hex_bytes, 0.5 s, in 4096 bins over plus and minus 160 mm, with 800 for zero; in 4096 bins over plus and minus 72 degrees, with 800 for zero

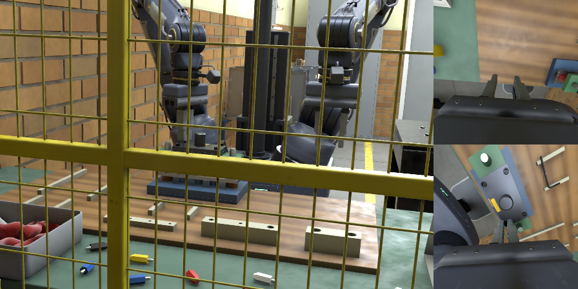R -67 236 1260, 0 100 0, -60 0 -80, 8. L 246 211 1126, 0 100 0, -97 0 26, 37. Base. Camera 376, 1 20 98, 100 -4 0

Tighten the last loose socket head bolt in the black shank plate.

7FD7FD8038027FAE97FF6800800800800800800AB0800800800
